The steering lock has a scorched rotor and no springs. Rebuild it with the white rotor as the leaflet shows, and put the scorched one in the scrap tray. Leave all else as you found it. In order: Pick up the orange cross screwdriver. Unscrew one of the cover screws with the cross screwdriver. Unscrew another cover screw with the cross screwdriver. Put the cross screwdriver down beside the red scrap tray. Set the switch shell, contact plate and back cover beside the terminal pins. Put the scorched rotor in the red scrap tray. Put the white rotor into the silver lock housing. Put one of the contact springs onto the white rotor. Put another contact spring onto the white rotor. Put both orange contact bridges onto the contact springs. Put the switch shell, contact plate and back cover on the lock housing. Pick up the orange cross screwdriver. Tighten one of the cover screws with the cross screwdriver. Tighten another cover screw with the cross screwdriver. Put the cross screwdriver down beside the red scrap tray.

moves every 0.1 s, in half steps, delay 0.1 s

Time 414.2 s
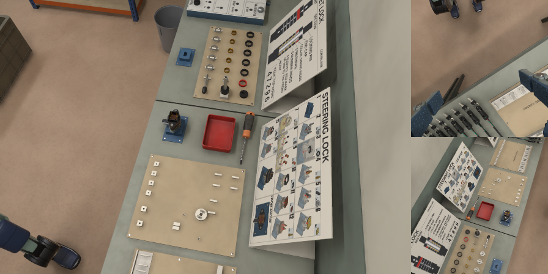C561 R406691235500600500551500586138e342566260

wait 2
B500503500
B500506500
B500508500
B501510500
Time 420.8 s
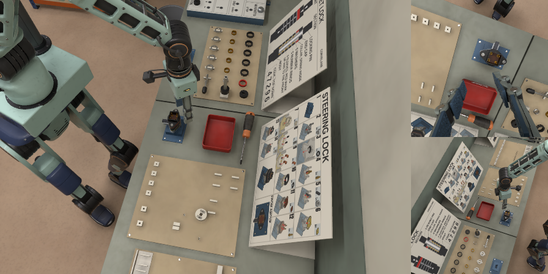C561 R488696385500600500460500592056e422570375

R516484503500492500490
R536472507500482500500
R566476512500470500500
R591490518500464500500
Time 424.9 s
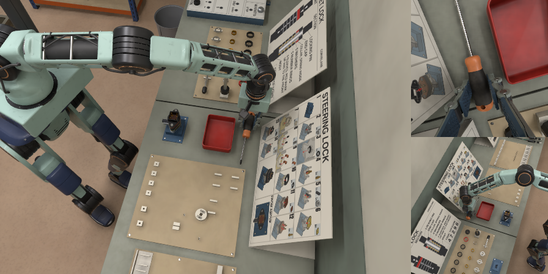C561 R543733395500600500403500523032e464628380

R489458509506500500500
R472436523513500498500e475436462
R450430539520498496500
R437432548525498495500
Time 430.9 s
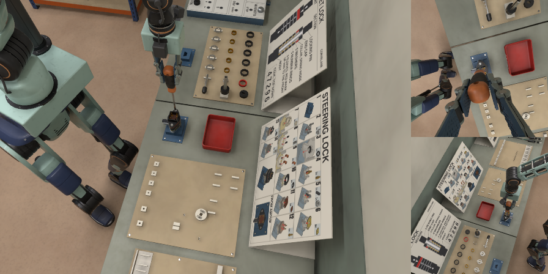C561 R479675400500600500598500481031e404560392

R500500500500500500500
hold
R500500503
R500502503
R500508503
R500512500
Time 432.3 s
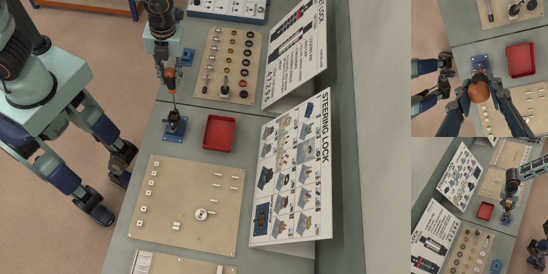C561 R479678401500600501600500496031e406560392

R500504497500384500500
R503504497500384500500e504502480
R503504497500386500500
R503504497500384500500
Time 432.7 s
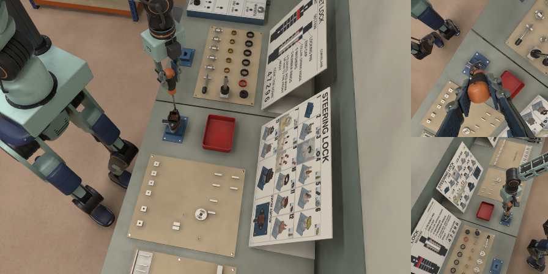C561 R479678400500600500569500572031e406560389

R501504498500384500500
R501504498498386499500
R503504500500384500500
R503504500500384500500
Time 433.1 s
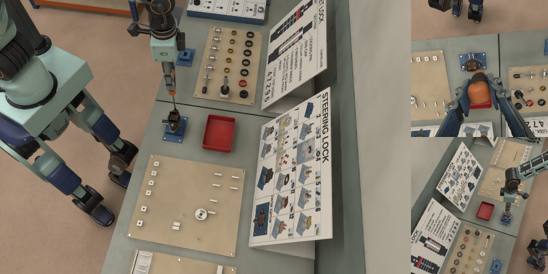C561 R479678400500600500490500599031e407561386

R503504500501382498500
R503504500501386498500
R502504501500384500500
R503504503500386500500
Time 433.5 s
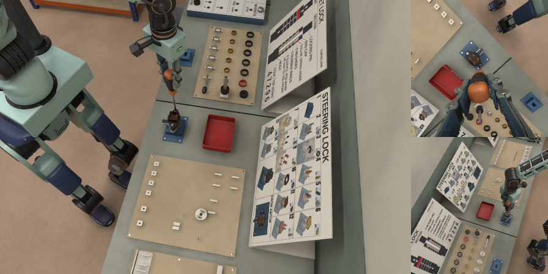C561 R480678400500600500417500556031e407562382

R502504501500384500500e506508468
R502504501501384498500
R500504500501384498500
R499504502500384500500
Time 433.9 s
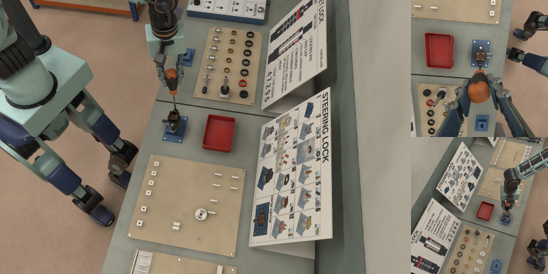C561 R480678400500600500403500474031e409563376

R499504502500384500500
R499504502500382500500
R499502502500390500500
R500496500500432500500
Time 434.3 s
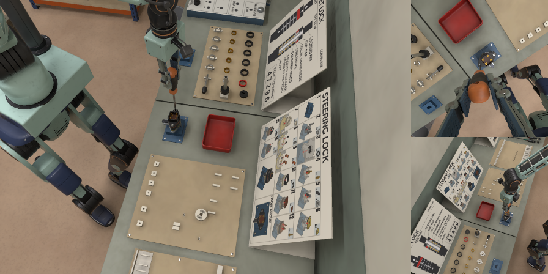C561 R480678401500600500458500409031e410566369

R500490500502476501500
R500490500
R500496500500508500500
R501500498500548500500
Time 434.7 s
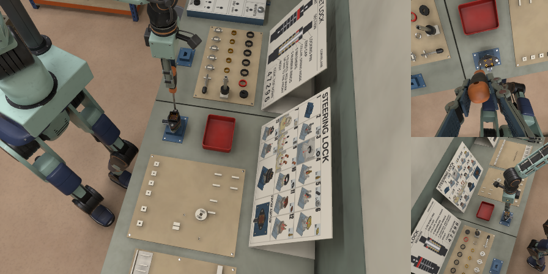C561 R480676401499600500487500401031e410567366

R501500498500592500500
R501498498500610500500
R501498498498614499500
R501500498498616499500
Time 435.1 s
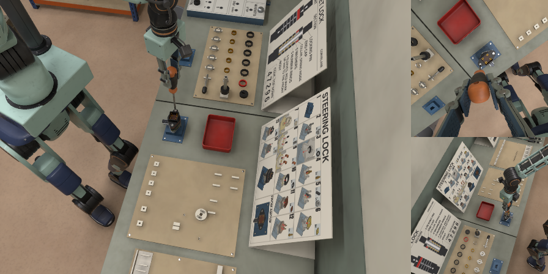C561 R480676400500600500436500423031e408564372

R500500497500614500500
R500500497500614500500
R500500497499614502500
R498498499499612502500
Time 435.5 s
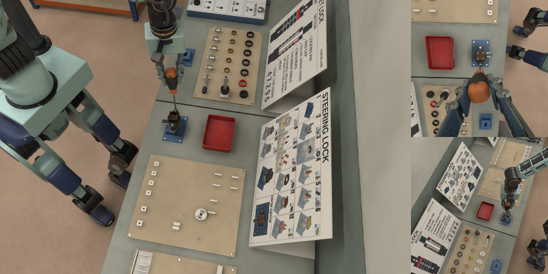C561 R480676400500600500400500501031e407562379

R498498499500612500500
R497500497500614500500
R498500499500614500500
R497500500500614500500
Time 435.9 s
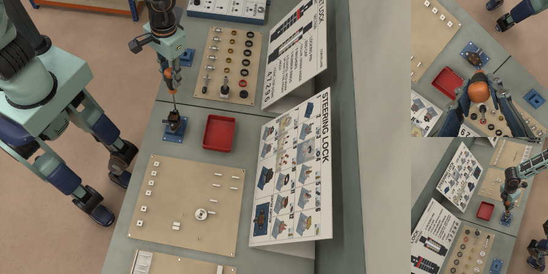C561 R480676399500600500436500576031e406561384

R497500500500616500500
R497500500500614500500
R499500502500614500500
R499498502500616500500
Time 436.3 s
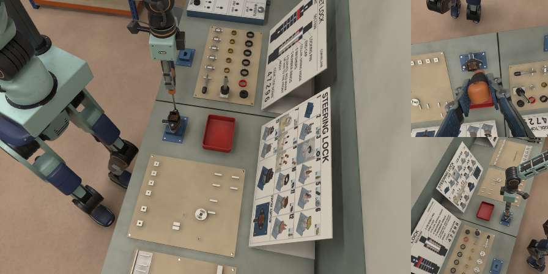C561 R479676399500600500516500599031e406560387

R499498502500614500500
R499500502500614500500
R499500502500614500500
R500500503500614500500
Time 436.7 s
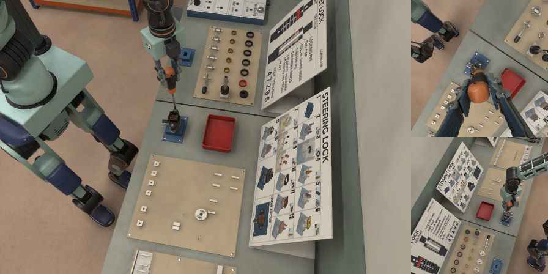C561 R479676400500600500586500551031e405560390

R500500503500608500500
R500500503500566500500
hold
hold
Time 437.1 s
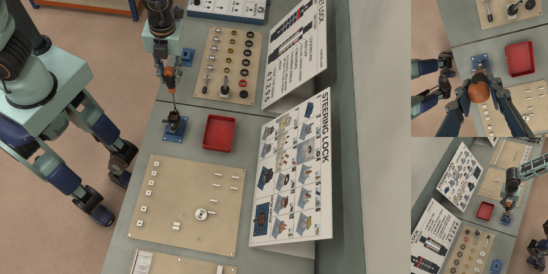C561 R479676400500600500598500482031e405560392

R498500499500500500500
hold
R500506500e505502491
R500512500
hold
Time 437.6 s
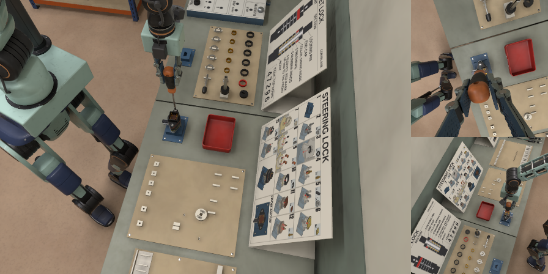C561 R479677400500600500598500480031e405560391

R498504499
hold
hold
R500504500499452502500
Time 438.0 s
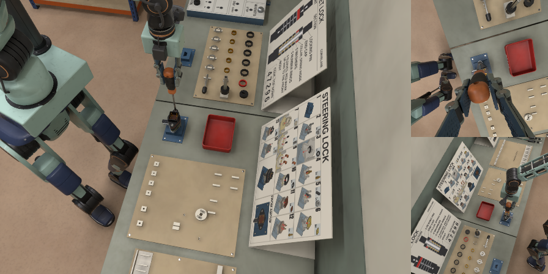C561 R479678400500600500598500480031e405560391

R500504497499404502500
R500504497500388500500
R500504497500386500500
R500504497500384500500
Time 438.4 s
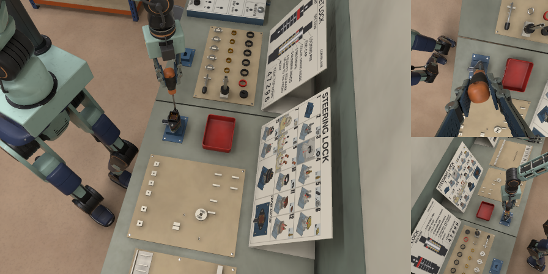C561 R479678400500600500593500536031e406560390

R500504497500384500500
R501504498500384500500
R501504498500386500500
R501504498500384500500
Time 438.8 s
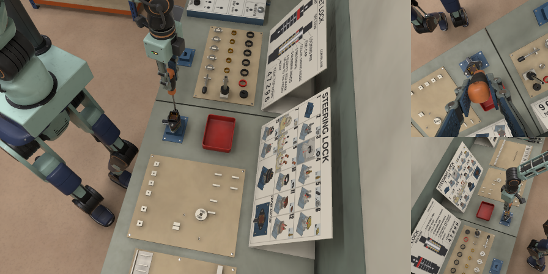C561 R479678400500600500533500594031e406561387

R501504498500382500500
R503504500498384499500
R502504501500384500500
R502504501500384500500e507506474
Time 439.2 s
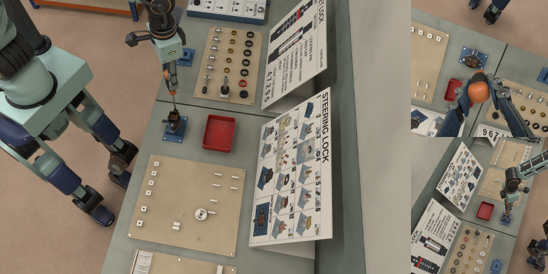C561 R479678399500600500450500586031e407561384

R502504501500384500500
R502504501500382500500
R502504501500384500500
R502504501500384500500
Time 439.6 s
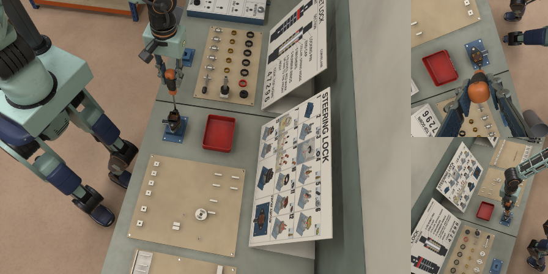C561 R480678400500600500401500517031e408562379

R500504503500384500500
R499504502500384500500
R499504502500384500500e507516456
R499504502500382500500
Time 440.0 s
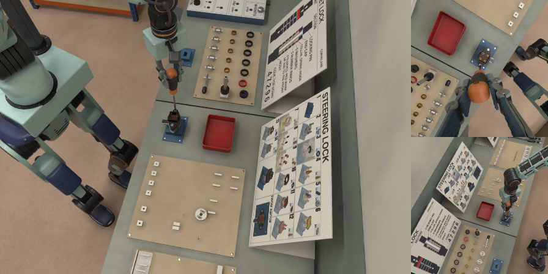C561 R480678400500600500423500436031e409564373

R497502500500390500500
R500496500502432501500
R500490500502476501500
R500490500500496500500
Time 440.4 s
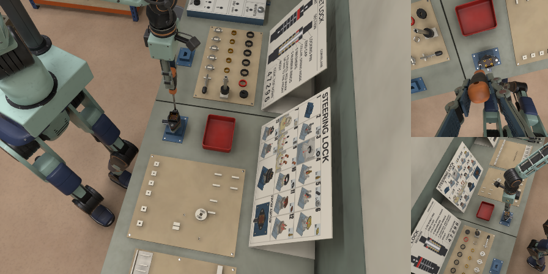C561 R480677400500600500485500401031e410568364

R500496500498506499500
R500500500500548500500
R501500498500592500500
R501498498500610500500
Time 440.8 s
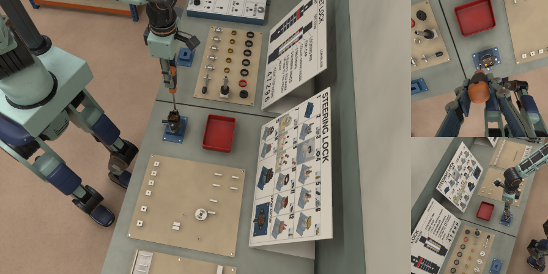C561 R480676400500600500472500404031e409567366

R501498498500612500500
R503500497500614500500
R500500497499614502500
R500500497499614502500
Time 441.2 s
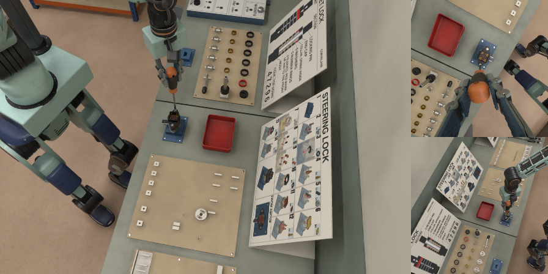C561 R480676400500600500409500458031e408563375

R500500497498616499500
R498500499498614499500
R497498500500612500500
R498498499500612500500
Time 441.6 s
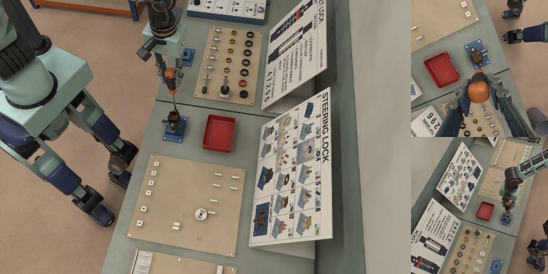C561 R480676399500600500410500543031e406562381

R498500499500614500500
R497500500500614500500
R497500500500614500500
R497500500500616500500
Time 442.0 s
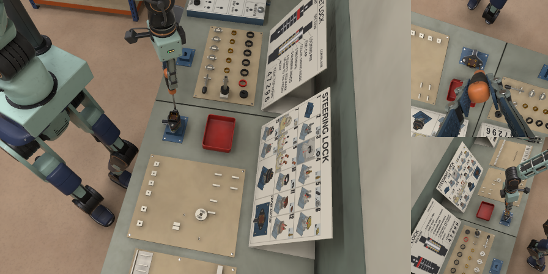C561 R479676399500600500473500596031e406561385

R497500500500614500500
R499500502500612500500
R499500502500614500500
R500500503500616500500
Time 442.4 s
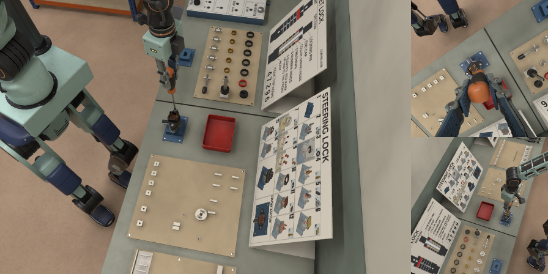C561 R479676400500600500556500583031e405560388

R500498503500614500500
R502498501500614500500
R500500500500606500500
R500508500500564500500
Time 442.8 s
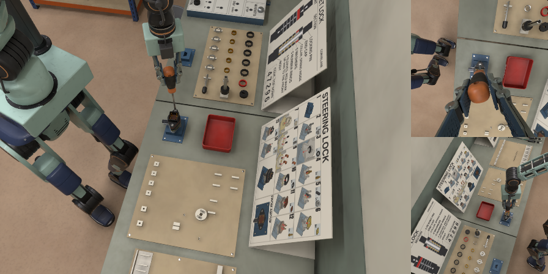C561 R479676400500600500600500509031e405560391

R499512502500524500500
R499510502
hold
hold
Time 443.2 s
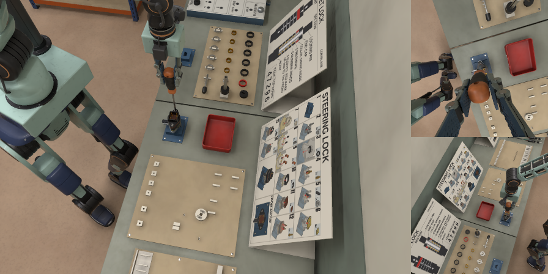C561 R479677400500600500598500480031e406560392

R500504497500450500500e503502487
R500504497500402500500
R500504497500388500500
R500504497500384500500
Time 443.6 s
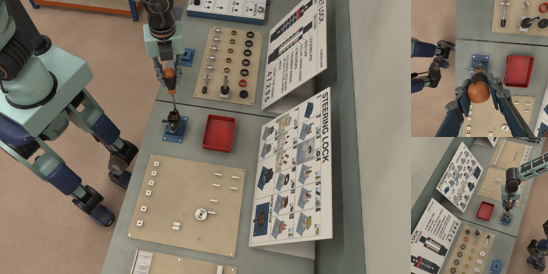C561 R479677400500600500597500525031e406560390

R500504497500382500500
R500504497500384500500
R501504498498384499500
R501504498500382500500
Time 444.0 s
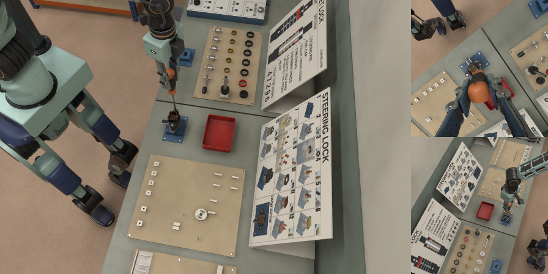C561 R479677400500600500544500590031e406561387

R503504500500382500500
R503504500500382500500
R503504500498382499500
R503504500500384500500e505506473
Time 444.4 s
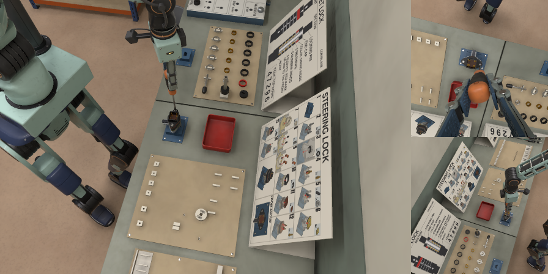C561 R480677400500600500459500591031e407561384

R502504501500384500500
R502504501500382500500
R500504500500382500500
R500504500500384500500
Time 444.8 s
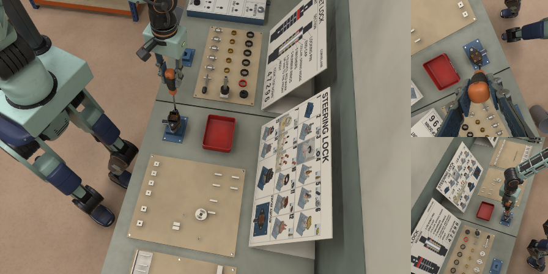C561 R480677400500600500404500527031e408562379

R499504502500384500500
R499504502500382500500
R499504502500382500500e508514457
R499504502500382500500
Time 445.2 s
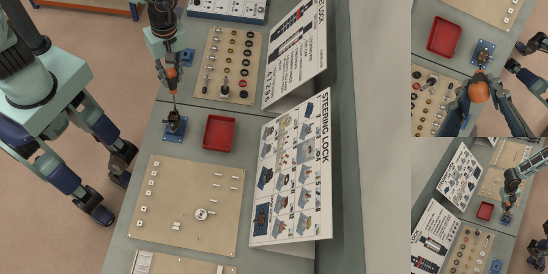C561 R480677400500600500417500444031e409564373

R498504499500384500500
R498502499502390501500
R498496499502432501500
R500490500500476500500
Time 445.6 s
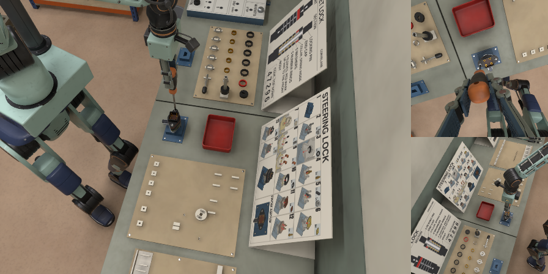C561 R479677400500600500482500402031e411568363

R499490502
R500496500500508500500
R501500498500548500500
R503498500500590500500
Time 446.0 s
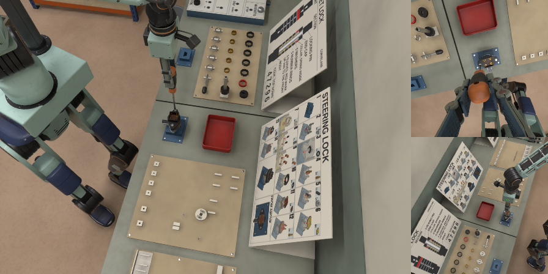C561 R479676400500600500479500402031e410568363

R502498501500610500500
R501500498500612500500
R500500497500614500500
R501498498500614500500
